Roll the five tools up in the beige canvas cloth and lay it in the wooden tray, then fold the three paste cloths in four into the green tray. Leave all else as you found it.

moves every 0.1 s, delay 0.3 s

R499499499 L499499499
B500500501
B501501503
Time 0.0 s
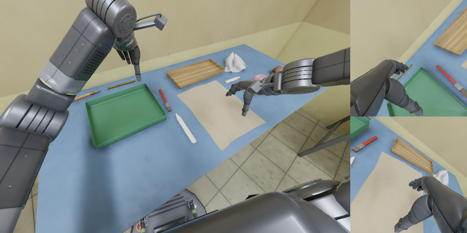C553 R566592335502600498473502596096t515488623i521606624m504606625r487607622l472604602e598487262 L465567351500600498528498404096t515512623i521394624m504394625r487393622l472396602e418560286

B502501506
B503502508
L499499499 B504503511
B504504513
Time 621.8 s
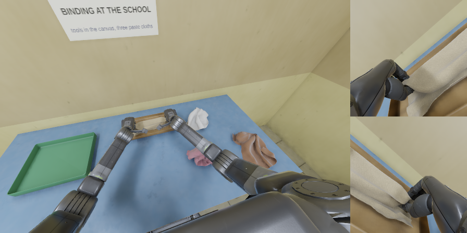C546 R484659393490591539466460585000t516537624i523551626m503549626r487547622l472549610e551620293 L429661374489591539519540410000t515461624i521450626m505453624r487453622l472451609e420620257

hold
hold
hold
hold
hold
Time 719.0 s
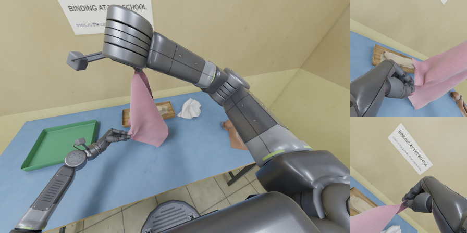C546 R466546348502588548465456583000t514543625i523549625m504550625r488547622l472550610e540553327 L440630335593529524526498403000t515463626i522450626m504453625r487453622l472451609e393617223

hold
hold
hold
Lt501485495i498506498m500501499r500496500l499497501
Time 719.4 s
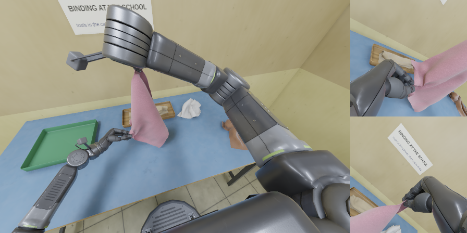C546 R466546348502588548465456583000t514543625i523549625m504550625r488547622l472550610e540553327 L440630335593528524526498403000t515463626i522450626m504453625r487453622l472451609e393617223

Lt500500498i500490502m499488501r499486502l498486502
Lt500516499i500479501m499472502r499475501l499474501
Lt500522499i500475499m500478500r499474501l501474499
Lr501483499
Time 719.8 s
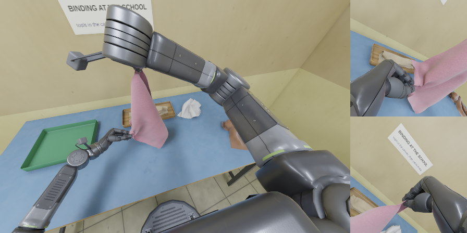C546 R466546348502588548465456583000t514543625i523549625m504550625r488547622l472550610e540553327 L440630335593528524526498403000t515463626i522450626m504452625r487453622l472451609e393617223

Lm500492499r501491498l502492499
Lt500503500m500495499
hold
hold
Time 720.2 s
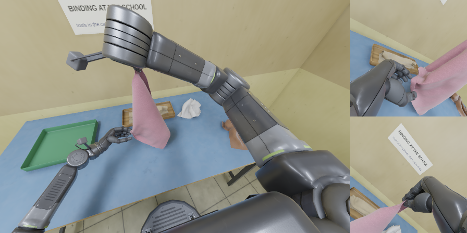C546 R466546348502588548465456583000t514543625i523549625m504550625r488547622l472550610e540553327 L440630335593528524526498403040t515482624i521425625m504428626r487425623l472423609e393617223

Lm500499500
hold
hold
hold
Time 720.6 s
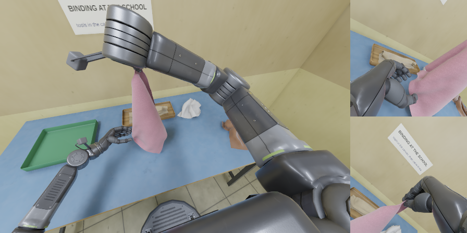C546 R466546348502588548465456583000t514543625i523549625m504550625r488547622l472550610e540553327 L440630335593528524526498403045t515483624i521423625m504424625r487422621l473421610e393617223

hold
hold
L494496501501500498500
L487493502501500496500
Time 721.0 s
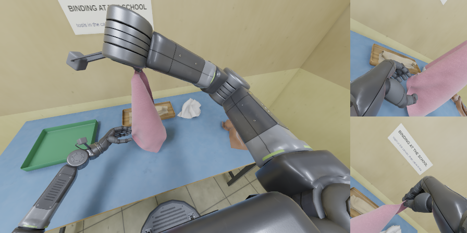C546 R466546348502588548465456583000t514543625i523549625m504550625r488547622l472550610e540553327 L440630335593528524526498403045t515483624i521423625m504423625r487422621l473421610e393617223

L482491503502500495500
L482491503502500495500
L482491503502500495500
L483491503501500496500
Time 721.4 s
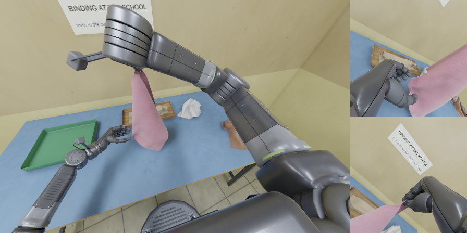C546 R466546348502588548465456583000t514543625i523549625m504550625r488547622l472550610e540553327 L437628336594524524526498403045t515483624i521423625m504423625r487422621l473421610e394618223

L490494502
L497497501500500499500
hold
hold
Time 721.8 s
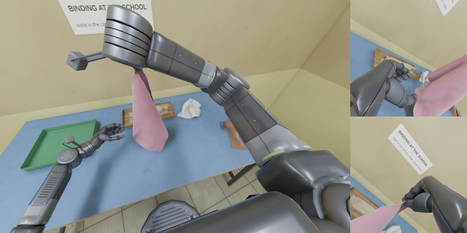C546 R466546348502588548465456583000t514543625i523549625m504550625r488547622l472549610e540553327 L430625338595518525526498403045t515483624i521423625m504423625r487422621l473421610e394618225

hold
hold
hold
hold
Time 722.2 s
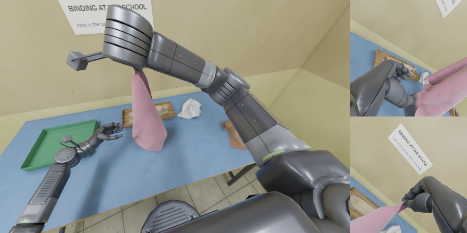C546 R466545348502588548465456583000t514543625i523549625m504550625r488547622l472550610e540553327 L429625338595517525526498403045t515483624i521423625m504423625r487422621l473421610e394618225

hold
hold
hold
hold
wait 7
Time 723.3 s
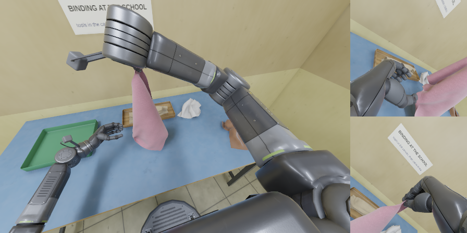C546 R466545348502588548465456583000t514543625i523549625m504550625r488547622l472550610e540553327 L429625338595517525526498403045t515483624i521423625m504423625r487422621l473421610e394618225

hold
hold
hold
hold
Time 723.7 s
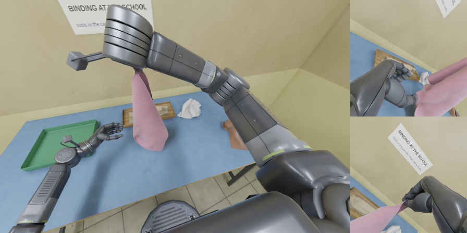C546 R466545348502588548465456583000t514543625i523549625m504550625r488547622l472550610e540553327 L429625338595517525526498403045t515483624i521423625m504423625r487422621l473421610e394618225

hold
hold
hold
hold
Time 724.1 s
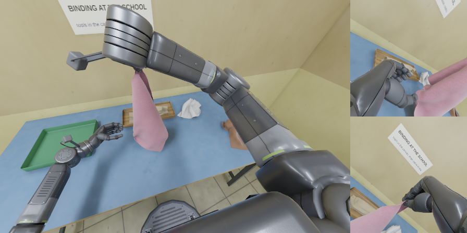C546 R466545348502588548465456583000t514543625i523549625m504550625r488547622l472550610e540553327 L429625338595517525526498403045t515483624i521423625m504423625r487422621l473421610e394618225

hold
hold
hold
hold
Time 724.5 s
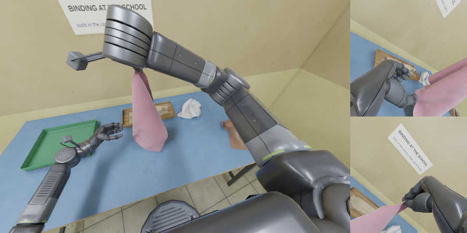C546 R466545348502588548465456583000t514543625i523549625m504550625r488547622l472550610e540553327 L429625338595517525526498403045t515483624i521423625m504423625r487422621l473421610e394618225

hold
hold
hold
hold
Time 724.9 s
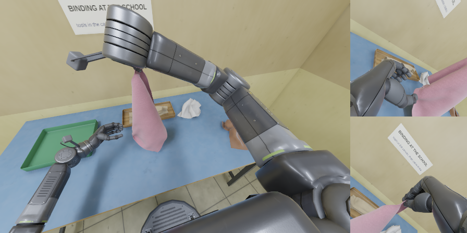C546 R466545348502588548465456583000t514543625i523549625m504550625r488547622l472550610e540553327 L429625338595517525526498403045t515483624i521423625m504423625r487422621l473421610e394618225

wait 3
R503499498501497500500 L501498499500501500500
R504499497501493500500 L501498500500502501500
R506498496500488500500 L502498500500504501500
R507498495500485500500 L502499500500505501500
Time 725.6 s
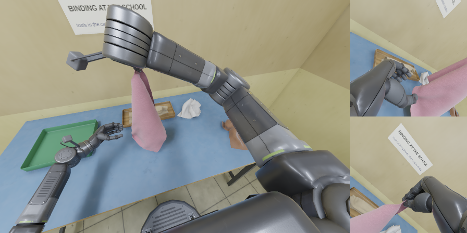C546 R466545348502588548465456583000t514543625i523549625m504550625r488547622l472550610e540553327 L429625338595517525526498403045t515483624i521423625m504423625r487422621l473421610e394618225

R507498494500483500500 L502499500500505501500
R506498494500482500500 L502499500500505502500
R506497494500482500500 L502498500500505502500
R507497494500482501500 L502499501500505502500
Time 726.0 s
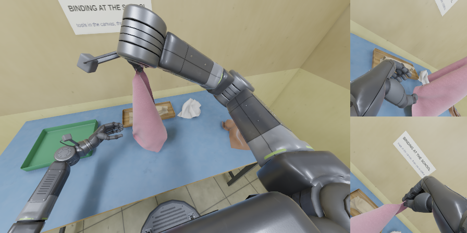C546 R467545347494587548452455575000t513543625i523549625m504550625r488547622l472550610e548557328 L429625338596518520520498402045t515483624i521423625m504423625r487422621l473421610e394617228

R507498495500483501500e524509498 L502499501500505501500
R507498495500483500500 L503498501500505501500
R506498495500482500500 L502498500500505501500
R506498495499482500500 L502498500500505502500
